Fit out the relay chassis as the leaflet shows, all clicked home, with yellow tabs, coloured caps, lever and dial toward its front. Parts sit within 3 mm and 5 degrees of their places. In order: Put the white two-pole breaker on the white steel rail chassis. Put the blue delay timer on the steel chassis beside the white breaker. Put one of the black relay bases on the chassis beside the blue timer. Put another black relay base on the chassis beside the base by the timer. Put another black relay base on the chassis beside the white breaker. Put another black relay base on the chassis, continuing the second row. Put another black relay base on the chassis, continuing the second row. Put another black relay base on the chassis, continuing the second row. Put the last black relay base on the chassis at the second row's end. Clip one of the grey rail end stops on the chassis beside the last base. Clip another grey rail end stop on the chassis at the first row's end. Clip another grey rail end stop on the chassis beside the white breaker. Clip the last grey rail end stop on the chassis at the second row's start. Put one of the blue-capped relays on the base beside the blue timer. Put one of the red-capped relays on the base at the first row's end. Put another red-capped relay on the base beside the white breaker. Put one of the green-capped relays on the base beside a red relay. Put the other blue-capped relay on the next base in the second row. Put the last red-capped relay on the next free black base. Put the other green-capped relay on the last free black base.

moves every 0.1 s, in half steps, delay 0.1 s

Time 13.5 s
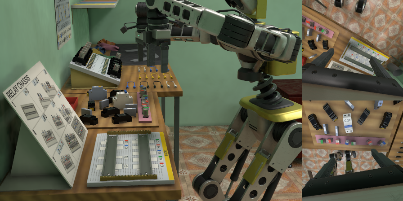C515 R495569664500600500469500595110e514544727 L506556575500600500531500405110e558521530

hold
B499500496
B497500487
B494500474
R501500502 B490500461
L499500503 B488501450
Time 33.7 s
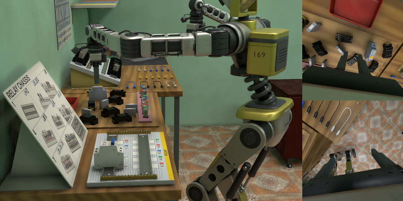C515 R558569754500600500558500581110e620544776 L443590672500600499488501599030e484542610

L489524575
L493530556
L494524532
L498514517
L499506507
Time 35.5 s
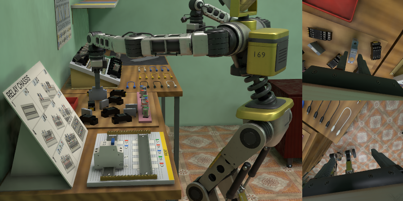C515 R558569754500600500558500581110e620544776 L441602688500600500486500599030e487546632

L500524500
L500512500
L500504500
hold
L500500500500500500470
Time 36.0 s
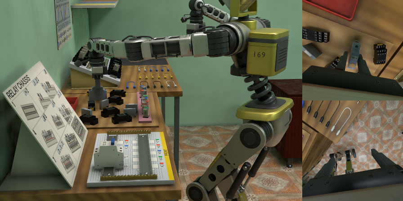C515 R558569754500600500558500581110e620544776 L442608687500600500486500599030e487549632

hold
hold
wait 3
L500490500
L502476499
L501456493
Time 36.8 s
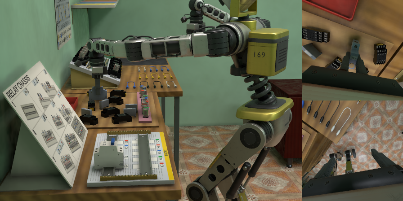C515 R558569754500600500558500581110e620544776 L442607687500600499486500599018e487549632

L502446481
L509452457
L516466431
L517480403502502499500
L518490383
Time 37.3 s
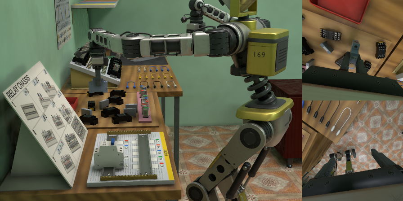C515 R558569754500600500558500581110e620544776 L444595678499600500486500599018e484545619

L517498372499502498500
L518500369499502498500
L519502366500504500500e533490377
L521502363
L523504366500502500500
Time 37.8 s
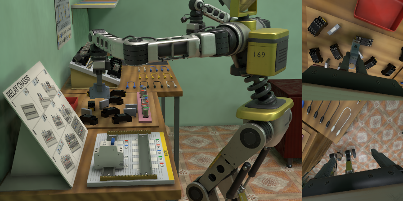C515 R558569754500600500558500581110e620544776 L449594644499600500488499599018e489544584

L525504370
L524506368498502501500
L522506365498504501500
L524504364
L525500365499502503500
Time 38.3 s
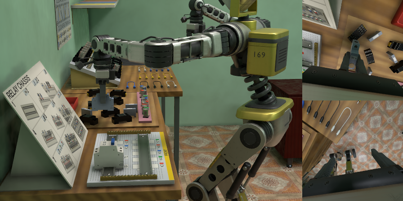C515 R558569754500600500558500581110e620544776 L456595608498600500491500600018e508541556

L523498366
L521498366499502503500
L520500364e577492462
L520502364499502503500
L520502368499504503500
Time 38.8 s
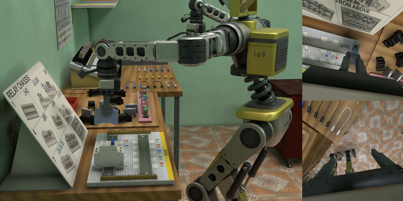C515 R558569754500600500558500581110e620544776 L463595571495600500492500600018e531537542

L518502374499502503500
L516498383499502503500
L514494396497502504500
L512494415499502503500e521502496
L511500434e512506498
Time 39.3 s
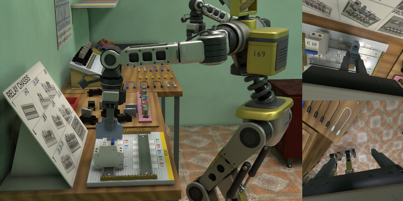C515 R558569754500600500558500581110e620544776 L468595538493600500495500600018e544535538

L507510456498500501500e506506499
L505520475498500501500e506506499
L503526489
L503526496
L501520502
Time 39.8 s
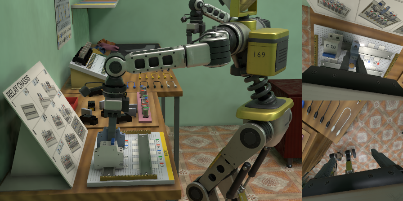C515 R558569754500600500558500581110e620544776 L470599527492600500495500600018e546536538

L501512502
L501506502
hold
hold
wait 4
L497506499
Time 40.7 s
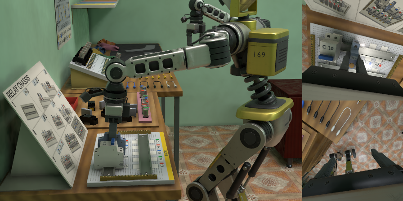C515 R558569754500600500558500581110e620544776 L471602527492600500495500600018e546537538

L496510500
L494508501
L492504502
L494504501501500493500
L496504500501500488500
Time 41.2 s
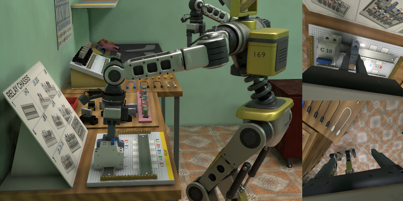C515 R558569754500600500558500581110e620544776 L469604527494600500495500600018e543537539

L496506502501500488500
L498506501501502493500
L500510500
hold
L498502501
L498498501
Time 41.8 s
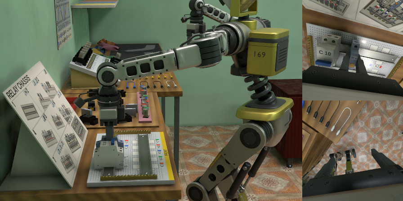C515 R558569754500600500558500581110e620544776 L469605527500600500495500600018e539537539

L498496501
hold
hold
L498496501500500500515
L497498499500500500507
L500498500501502497500
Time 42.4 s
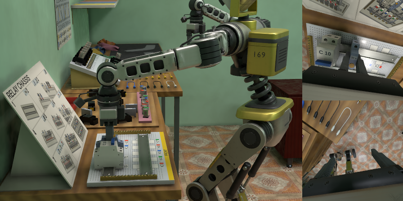C515 R558569754500600500558500581110e620544776 L469604527499600500495500600030e539537539

L502498499
L502490499500500500500
L502480499
L502464504
L502454508
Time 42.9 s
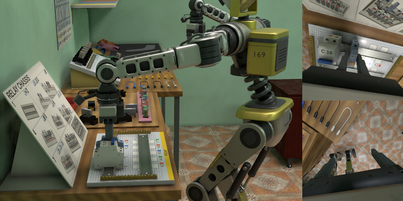C515 R558569754500600500558500581110e620544776 L469602527500600500496500600025e539536539

L503460528e510500497
L502474551500502500500
L496486579
L495494599500502500503
L494500618500504500500
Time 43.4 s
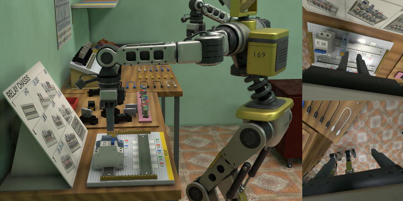C515 R558569754500600500558500581110e620544776 L469593538500600500496500600025e541535539

L491500626
L491500631502504499500e459510512
L495498633502504499504e448516518
L499496633
L503496631500502500500
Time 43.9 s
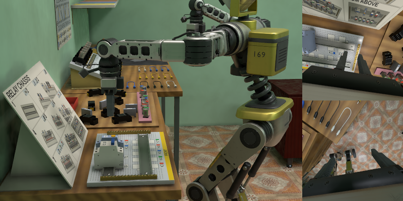C515 R558569754500600500558500581110e620544776 L466593572500600500500500600032e532537542

L504500631500504500500
L500502631502504499504
L497500630502504499500
L495496629500504500503
L495498626
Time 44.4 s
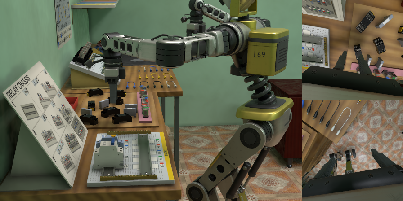C515 R558569754500600500558500581110e620544776 L466592612500600500503500600039e507541557

L496500623503502501500
L497502625503504501500e436510589
L494500627500504500500e439506604
L495498629500504500500e447504611
L496498628500504500506
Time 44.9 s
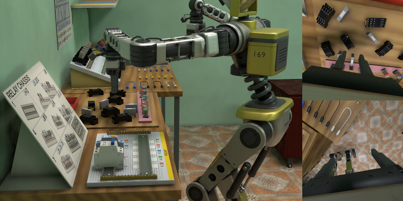C515 R558569754500600500558500581110e620544776 L464592643500600500506500600039e492544577

L496498628
L496500628501502502497
L497512625503504501500
L498524623503504501500
L497538612
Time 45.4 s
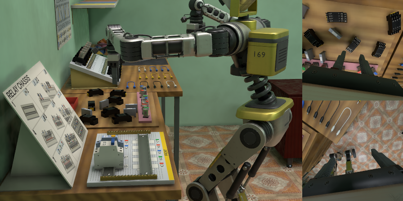C515 R558569754500600500558500581110e620544776 L463593678500600500509500600042e484545610

L499546598501502502500
L500546574501502502500
L501538554
L497528533
L498516517
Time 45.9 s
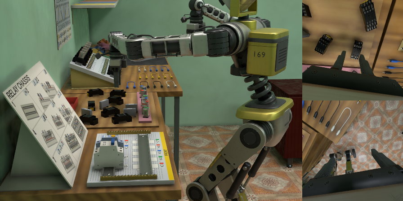C515 R558569754500600500558500581110e620544776 L463603702500600500511500599042e488549635

L499506507
L498502501500502500500
hold
L500500500
hold
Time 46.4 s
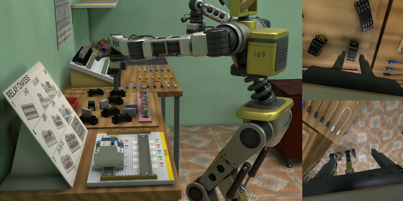C515 R558569754500600500558500581110e620544776 L462606705500600500511500599042e489549638

hold
L502506499
L502514499
L502524499
L502528499
L502524499
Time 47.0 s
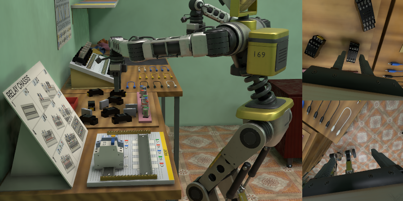C515 R558569754500600500558500581110e620544776 L463610705500600500511500599042e490552638

L501514497
hold
hold
hold
L500500500500500500460
L500500500500500500460
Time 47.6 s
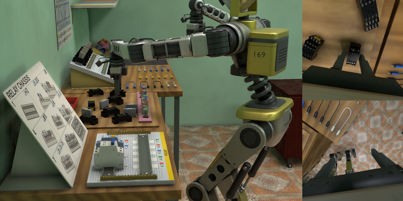C515 R558569754500600500558500581110e620544776 L463612704500600500512500599042e490552638

L500500500500500500472
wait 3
L500490500
L500478500
L501458493
L502444481
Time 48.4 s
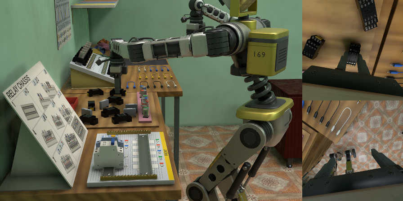C515 R558569754500600500558500581110e620544776 L463609704500600500512500599028e489550637

L501450459
L503464436500498500500
L501482402500496500500
L500494378
L502502364499496498500
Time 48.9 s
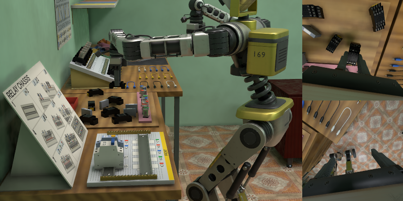C515 R558569754500600500558500581110e620544776 L463599690499600500510500599028e485547621

L503502361499496498500
L503502366499496498500
L505502369500496500500
L503504370498496501500
L500504369498496501500
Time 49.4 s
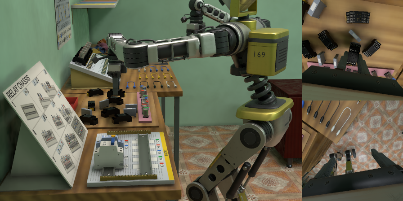C515 R558569754500600500558500581110e620544776 L465599653499600501507499600028e489547585

L499500368500496500500
L499496368500496500500
L499496368498496501500
L500496369499496503500
L503500366499496503500
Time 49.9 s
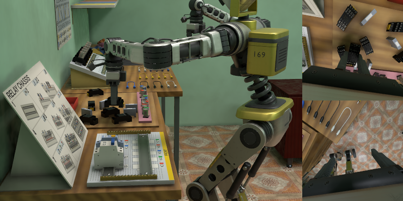C515 R558569754500600500558500581110e620544776 L465599617497600500503500600028e507542557

L504502365499496503500e586476440
L504502368499496503500e582480453
L503498370499496503500e576484463
L504498368499496503500e568488471
L505498369
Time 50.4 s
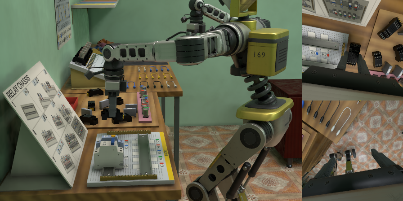C515 R558569754500600500558500581110e620544776 L467599581495600500499500600028e530536542

L507500384499498503500
L508502402499496503500
L504504421499496503500
L502506438499498503500
L501512459
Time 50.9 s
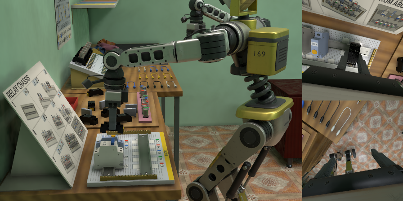C515 R558569754500600500558500581110e620544776 L469599551492600500496500600028e543533539

L501520477
L499524489e500508500
L499524498e500508500
L499518503e500504500
L501512502e500500500
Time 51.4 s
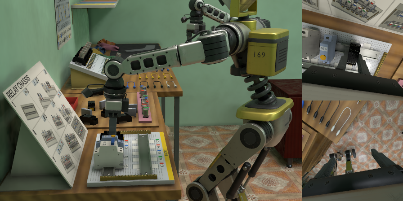C515 R558569754500600500558500581110e620544776 L469604545492600500496500600028e544534538

L500506500e500502500
L498502501
hold
L500500500
hold
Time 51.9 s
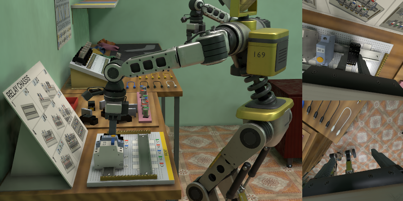C515 R558569754500600500558500581110e620544776 L469606545492600500496500600028e543535539

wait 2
L502508499
L503514496
L499510498
L495504498
L494504501502500495500
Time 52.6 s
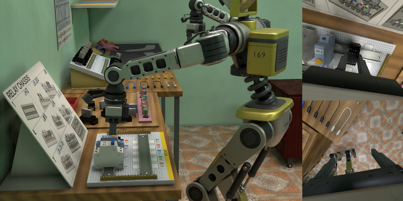C515 R558569754500600500558500581110e620544776 L469608544492600500496500600028e543535539

L496506502501500488500
L500510500501500488500
L502510499500500491500
L502510499
L502510499
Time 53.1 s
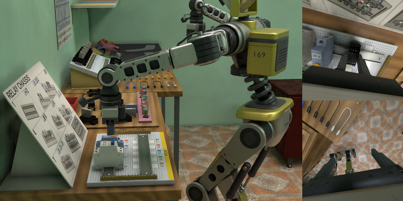C515 R558569754500600500558500581110e620544776 L468610545499600500496500600028e538535540

L502504499
L502498499
hold
hold
L502498499500500500514
L502500499500500500508
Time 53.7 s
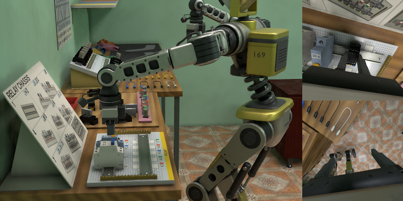C515 R558569754500600500558500581110e620544776 L468610545500600500496500600028e538535540

L502498499
L500496500
L500488500
L498480501
L496472509500506500500
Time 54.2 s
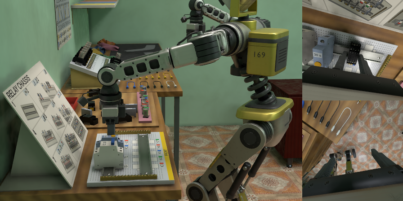C515 R558569754500600500558500581110e620544776 L469608545500600500496500600036e538535540

L492466520500514500500
L484472540500524500500
L478486561500538500500
L470496581499552498500
L464498595500560500505
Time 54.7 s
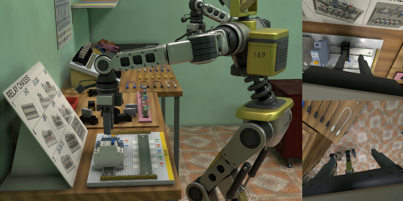C515 R558569754500600500558500581110e620544776 L465602553500600500514500599036e535534541

L458498605500566500500
L457498608500570500500
L455502609500570500500
L453502610500568500500
L455502613500568500500
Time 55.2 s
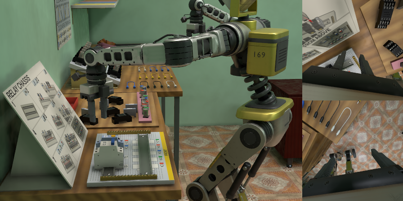C515 R558569754500600500558500581110e620544776 L453601581500600500570500571041e518539549

L456502615500570500500
L454502612501570502500e430514574
L452504608501570502500e436506580
L454504607501570502500
L460504606500570500500
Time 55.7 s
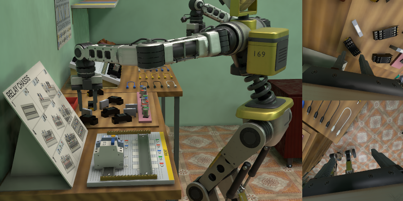C515 R558569754500600500558500581110e620544776 L440602611500600500599500513041e498544568

L462502605500568500500
L463500602501564502500
L467498593501556502500
L472496580501548502500
L478498561500538500500
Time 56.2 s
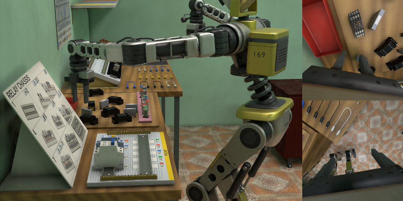C515 R558569754500600500558500581110e620544776 L429602642500600500586500449041e485546599

L482500543500528500500
L487500527501516502500
L492498515501508502500
hold
hold
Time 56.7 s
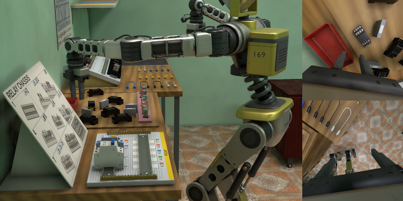C515 R558569754500600500558500581110e620544776 L425602651500600500575500434041e484545609

hold
hold
B500500499
B500500491
B500500476
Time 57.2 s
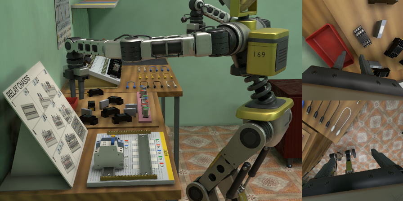C515 R558569754500600500559500581110e620544776 L425602651500600500575500434041e484545609

L502500504500502500500 B500500459
R503500501 L501500506 B500500445
R503500501 B500500437
L501500502 B500500435
B500500438
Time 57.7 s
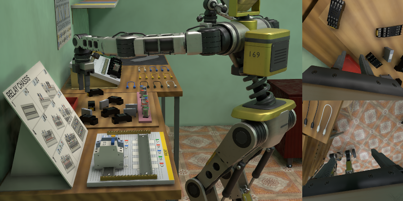C515 R579569761500600500573500569110e641544771 L428602685500600500561500420041e479546629

R500500500 B499500446
B500500459
B500500475
R497500499 L496500497
R497500499 L497500495
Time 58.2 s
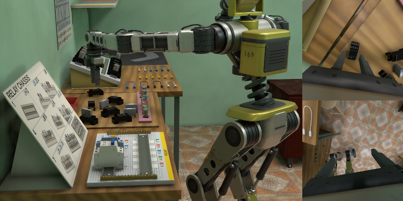C515 R597569763500600500583500556110e663544762 L436602711500600500547500412041e478545652

hold
hold
hold
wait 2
L499502498
L497506499
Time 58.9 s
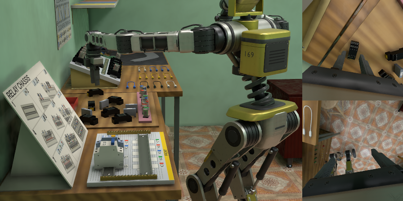C515 R596569762500600500582500557110e662544762 L436602710500600500548500412041e477545651

L497510499
L497512499498498501500
L496512497
L498508496
L499504498
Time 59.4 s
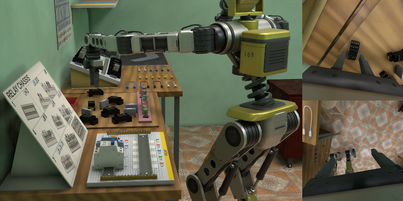C515 R596569762500600500582500557110e662544762 L435605710500600500548500413041e478546652

hold
L500500500
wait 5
L498500501
hold
hold
L500500500
hold
L500502500
L502506499
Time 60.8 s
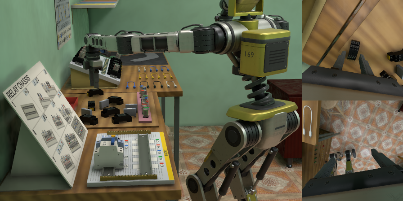C515 R596569762500600500582500557110e662544762 L435605710500600500548500413041e478547652

L504512498
L501524497
L501532497502500499500
L500526500
L500516500
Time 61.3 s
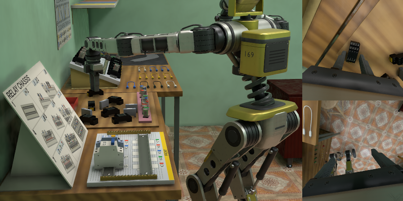C515 R596569762500600500582500557110e662544762 L435610709500600500548500413041e478549651

L501508502
hold
hold
L500498500500500500460
hold
